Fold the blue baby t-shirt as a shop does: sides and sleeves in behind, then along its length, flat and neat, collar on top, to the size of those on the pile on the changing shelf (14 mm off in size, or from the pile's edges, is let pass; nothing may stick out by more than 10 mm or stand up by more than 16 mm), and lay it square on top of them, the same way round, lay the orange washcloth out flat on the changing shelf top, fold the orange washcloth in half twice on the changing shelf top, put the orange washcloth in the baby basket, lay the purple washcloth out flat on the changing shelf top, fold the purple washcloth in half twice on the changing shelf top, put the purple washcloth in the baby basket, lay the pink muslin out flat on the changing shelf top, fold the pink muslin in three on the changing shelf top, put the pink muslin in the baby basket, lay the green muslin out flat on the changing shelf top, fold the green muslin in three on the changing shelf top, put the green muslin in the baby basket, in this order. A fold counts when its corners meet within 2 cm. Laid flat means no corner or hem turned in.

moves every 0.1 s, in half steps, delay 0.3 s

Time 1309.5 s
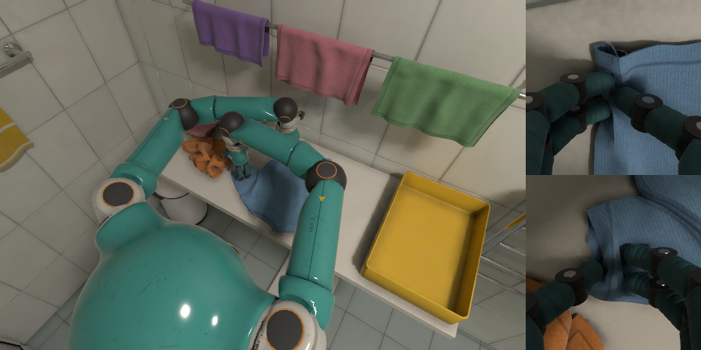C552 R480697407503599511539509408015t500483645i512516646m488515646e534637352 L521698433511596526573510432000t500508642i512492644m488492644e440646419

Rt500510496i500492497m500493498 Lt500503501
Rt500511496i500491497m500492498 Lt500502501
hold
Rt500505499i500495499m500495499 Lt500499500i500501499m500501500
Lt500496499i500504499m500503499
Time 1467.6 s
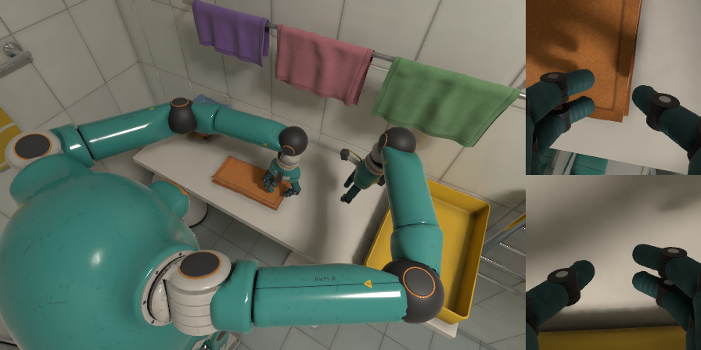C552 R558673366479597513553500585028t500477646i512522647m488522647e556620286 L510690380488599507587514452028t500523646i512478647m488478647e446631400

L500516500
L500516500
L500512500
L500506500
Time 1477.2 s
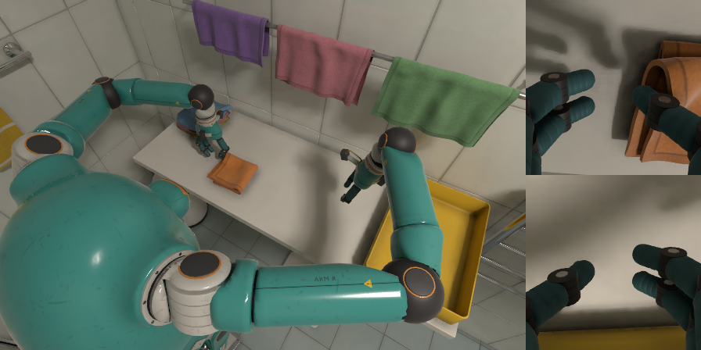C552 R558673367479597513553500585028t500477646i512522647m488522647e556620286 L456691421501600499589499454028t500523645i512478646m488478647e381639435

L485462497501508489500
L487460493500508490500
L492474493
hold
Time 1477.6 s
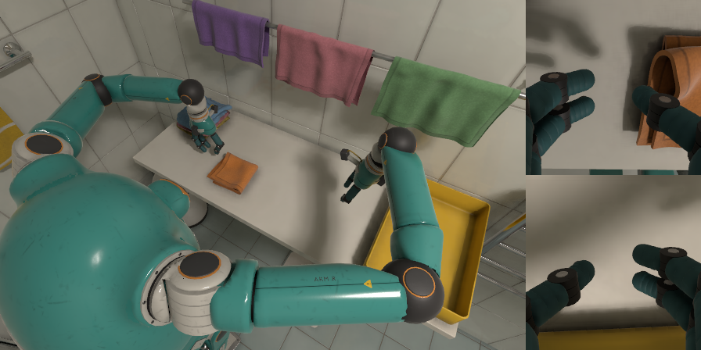C552 R558673367479597513553500585028t500477646i512522647m488522647e556620286 L453686422509600501586493449028t500523645i512478646m488478647e375636436

L500500500500500500500
hold
R494500502 L500500497499500498500t500501500i500499500m500499500
R466504512500502500500 L501500489496500495500
R435508524500504500500 L503500482494498492500t500502500i500498500m500498500
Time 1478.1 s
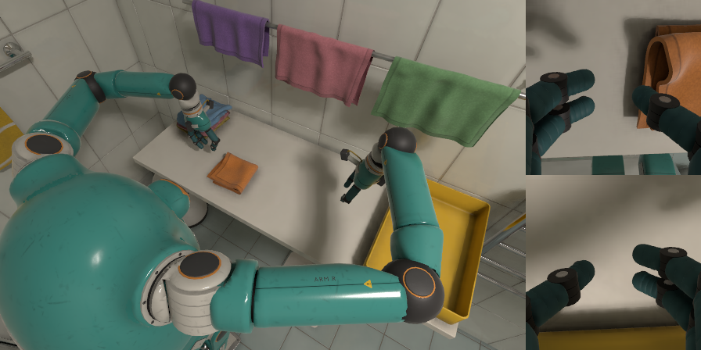C552 R558673366479597513553500585028t500477646i512522647m488522647e556620286 L452681421512599501584490447028t500523645i512478646m488478647e371634436

R420512528499504498500e501500520 L504500479494498492500t500502500
R420514528499504498500 L503500478492498493500t500503500i500497500m500497500
R423514525500504500500 L503500478491498492500t500502500
R425514524500506500500 L503500482493498491500t500502500i500497500m500497500
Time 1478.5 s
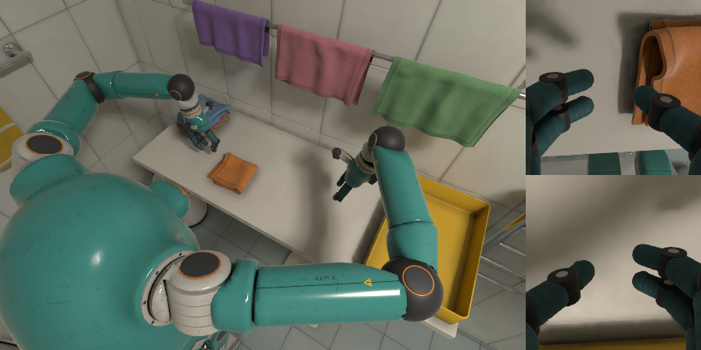C552 R549674370480597513555500584028t500477646i512522647m488522647e556620289 L452681419516599498584485448031t500524645i512477646m488477647e370635436

R425516524500506500500 L503502482493498491500
R427518525500504500500 L503502482493498491500t500502500i500498500m500498500
R429520523500504500500 L502500483492498493500
R432520521500504500500 L502500486492498493500t500503500i500498500m500498500
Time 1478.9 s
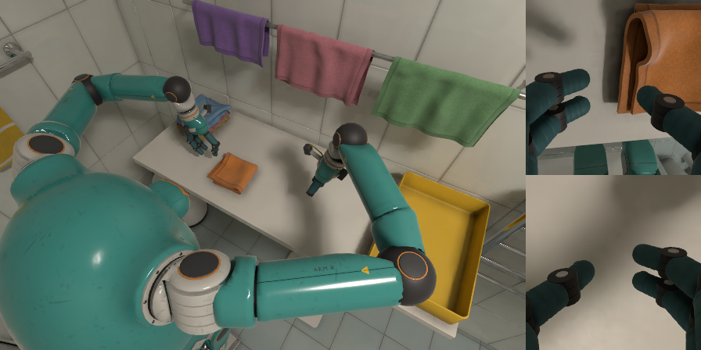C552 R534677375481597514558500582028t500477646i512522647m488522647e556622294 L453681415521598493584478450036t500527645i512474646m488474647e368636436

R432522521500506500500 L503500488493498491500t500502500
R434522520500506500500 L501502489493498491500
R434524520500504500500 L500506490490500490500
R431526519498504501500 L500510490488500489500
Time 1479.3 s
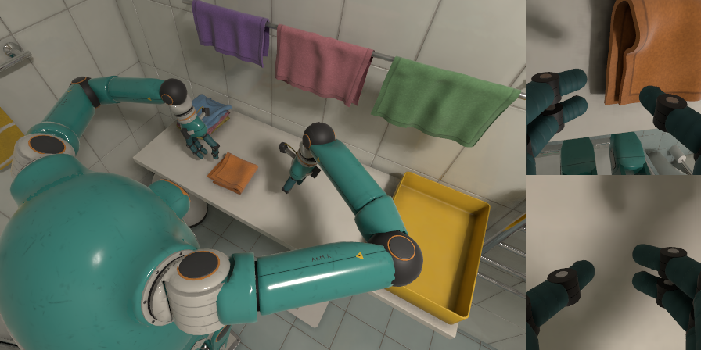C552 R517682381482597514561499579028t500477646i512522647m488522647e554626304 L454681410528595487583470453041t500529645i512472647m488472647e365638435

R433530518496506501500 L499518493488500489500
R437530517496506501500 L499522493490500487500
R446530515496506501500 L501524494488500489500
R459528512496506501500 L502522496490500490500
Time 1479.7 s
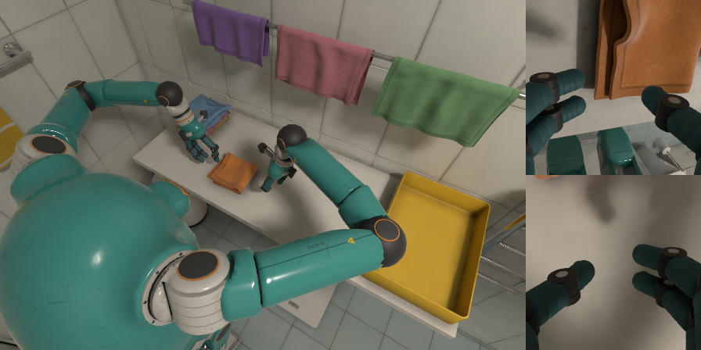C552 R505687385483597514563500577028t500477646i512522647m488522647e552630312 L454682408534592481581461456042t500530645i512471647m488471647e361640434

R470524511 L503520498495500494500
R480520511 L503516498
R488516507 L503514498
R491514505 L503514498
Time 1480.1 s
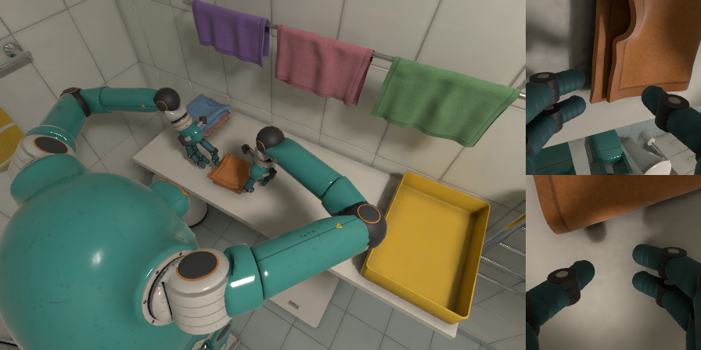C552 R492694389483598512567503574028t500477646i512522647m488522647e547636323 L454687407542587474577451460042t500530645i512471647m488471647e356646431

L503510498
hold
hold
hold
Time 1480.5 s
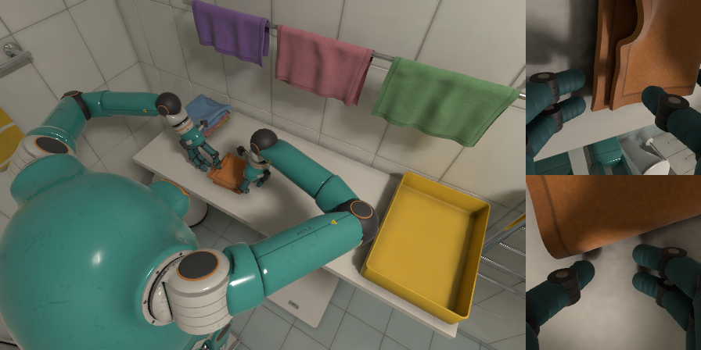C552 R490697390483598512567503574028t500477646i512522647m488522647e545637325 L455690406542587474577451459042t500530645i512471647m488471647e356647431

L502500499
L505500496
L508500497
L508500497
L506500498
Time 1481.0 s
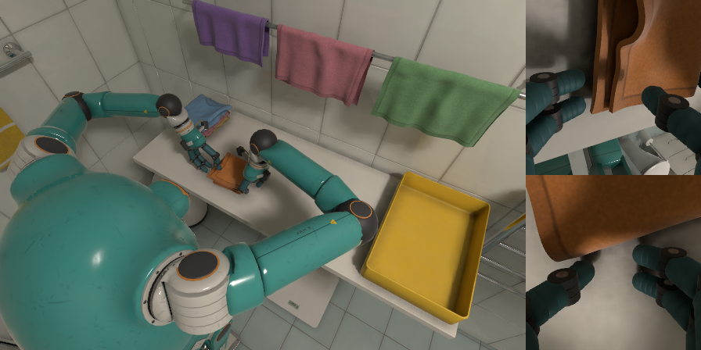C552 R490697390483598512567503574028t500477646i512522647m488522647e545637325 L456691406542587474577451459042t500530645i512471647m488471647e357648431

L505502496
L505502496
L508500497499500498500
L508500497
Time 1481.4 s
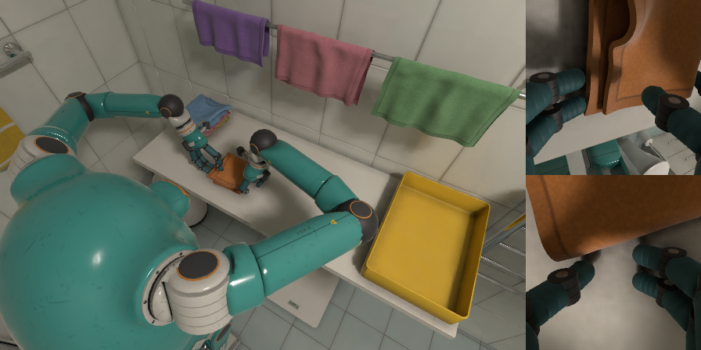C552 R490697390483598512567503574028t500477646i512522647m488522647e545637325 L457691405542587474577451460042t500530645i512471647m488471647e358648431

L506500495
L506500495
L506502498
L506502498
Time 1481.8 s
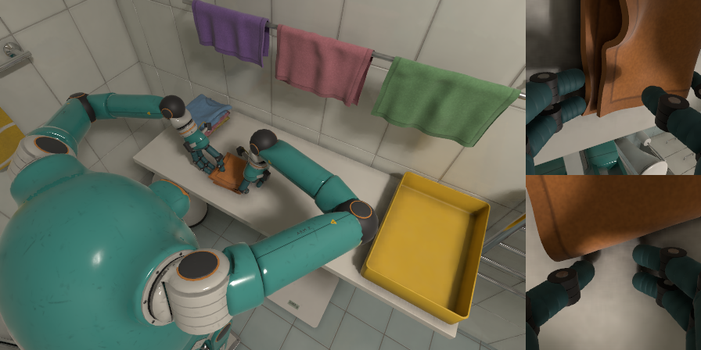C552 R490697390483598512567503574028t500477646i512522647m488522647e545637325 L458691404543586473577450460042t500530645i512471647m488471647e359649431

L505500496
L503500498
hold
hold
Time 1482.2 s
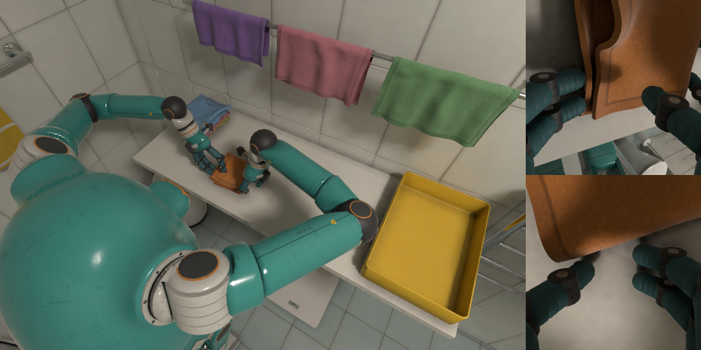C552 R490697390483598512567503574028t500477646i512522647m488522647e545637325 L459691404543586473577450460042t500530645i512471647m488471647e361649431

hold
L495500504
L489500506
L485498510
L482494512501500502500
L479482512507500505500
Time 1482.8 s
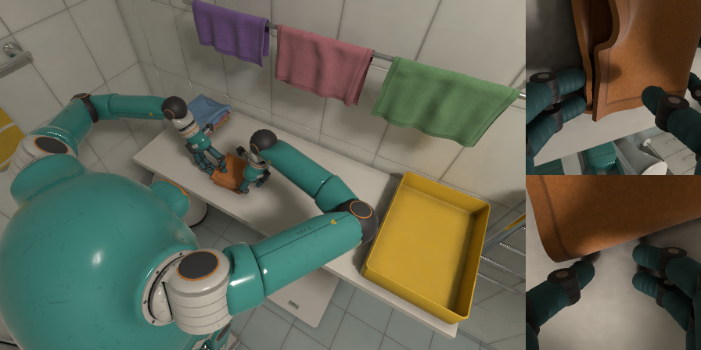C552 R490697390483598512567503574028t500477646i512522647m488522647e545637325 L459691404542587473577450460042t500530645i512471647m488471647e360649431

L476466514512500511500
L472446517514500514500
L472436517513500513500
L482458512508500507500
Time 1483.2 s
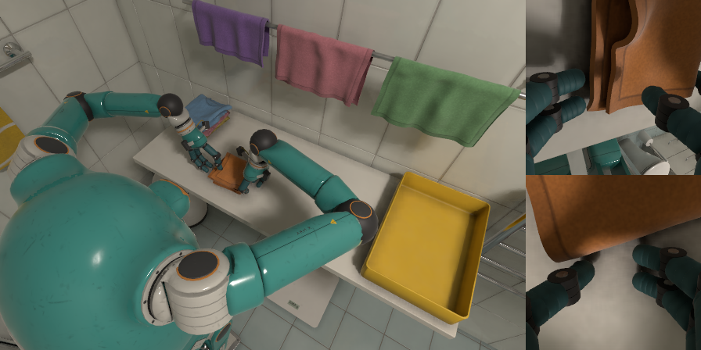C552 R490697390483598512567503574028t500477646i512522647m488522647e545637325 L455689407540588476578453458042t500530645i512471647m488471647e357645432

L492486503502500503500
hold
hold
R500500500
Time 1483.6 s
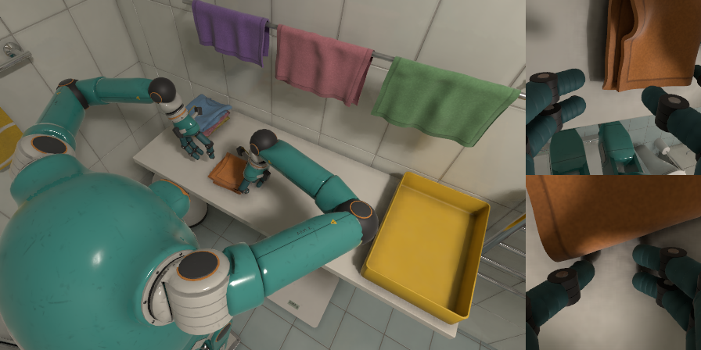C552 R490697390483598512567503574028t500477646i512522647m488522647e545637325 L450679410534592483581462455042t500530645i512471647m488471647e357638433

hold
R502498499 L502504503498500494500t500499500i500501500m500501500
R504492499 L504512505492496483500
R509488498 L505518506487494477500t500498500m500502500
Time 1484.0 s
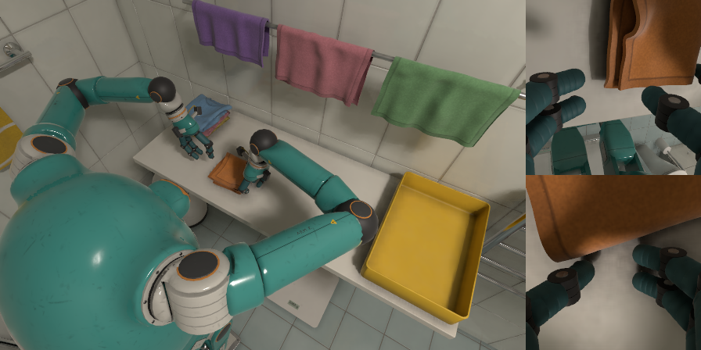C552 R490697390483598512567503574028t500477646i512522647m488522647e545637325 L450679410534593483581462455042t500530645i512471647m488471647e357638433

R513486494 L504520505486494473500t500494499i500504499m500505499e449518477
R519484492 L505520503488494472500t500498500i500502500m500502500
R523484490 L505518503488494472500t500494499i500505499m500505499
R524484488 L504520502486494473500t500499500i500500501m500501500
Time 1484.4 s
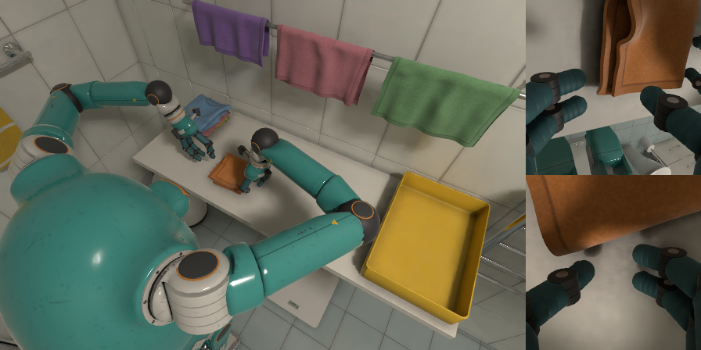C552 R491695390483598512567503574028t500477646i512522647m488522647e546637324 L451681410545586478577450460039t500529645i512472647m488473647e352640431

R527484489 L503520500486494473500t500501500i500500501
R533482489496496501500e511478481 L503522500488496479500
R538482487490488500500 L504520499
R548478487486484498500t500499500m500501500 L504520499m500499500
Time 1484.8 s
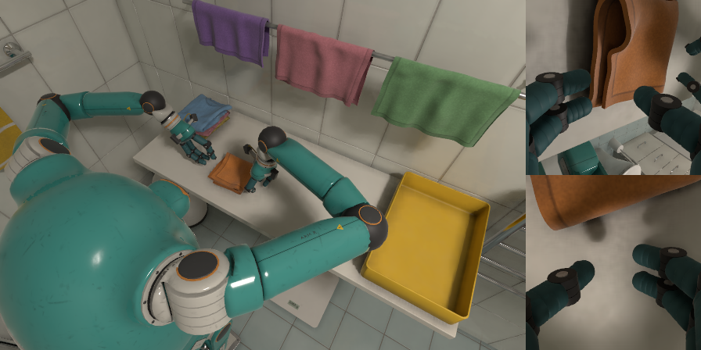C552 R497691387483598512567503574028t500477646i512522647m488522647e549633319 L453686411565571472565429471032t500525645i512475647m488476646e340647424

R557478485483482498500 L505520496
R566476483483482498500i500501500 L503520498
R570476482483482498500 L503520498
R557480485487486500500 L503516498
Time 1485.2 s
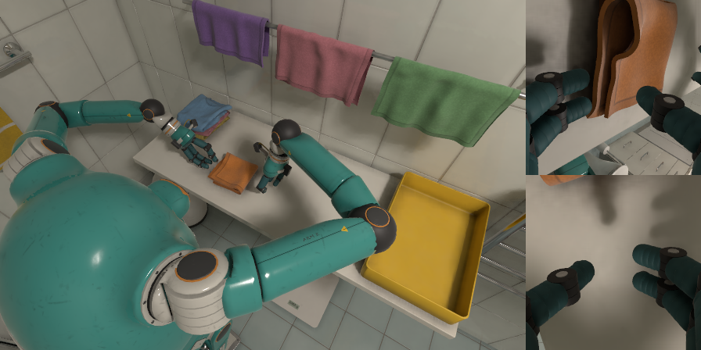C552 R507687384483598500559510580029t500476646i512522647m488523647e550629317 L454690410568567470562426474034t500526645i512475647m488475646e339650422

R529492492
R506500498499498498500
hold
hold
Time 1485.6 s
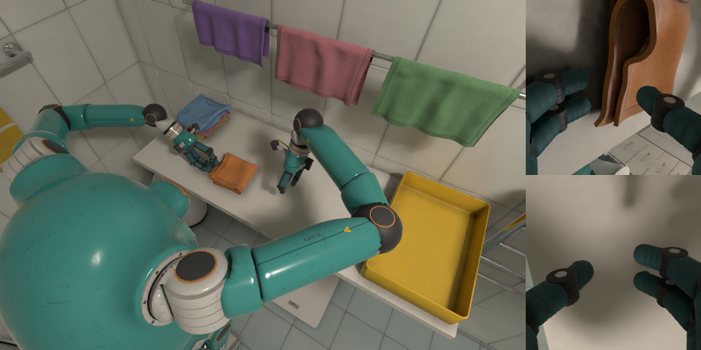C552 R518683380483598490551518584030t500476646i512523647m488523647e551626315 L454693410568567470562426474034t500526645i512475647m488475646e340652422

hold
L508500494
L514502489
L514502489
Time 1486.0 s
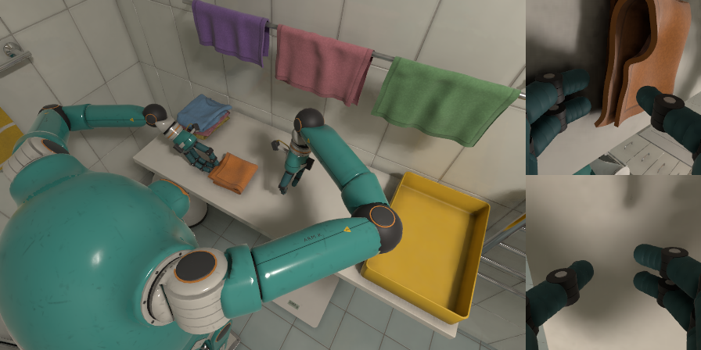C552 R518683380483598490551517584030t500476646i512523647m488523647e551626316 L454693410568567470562426474034t500526645i512475647m488475646e340652422

L511502494t500498500i500503499m500502500
L508502497t500497500i500504499
L505502496m500503500
Lt500499500i500501500m500501500
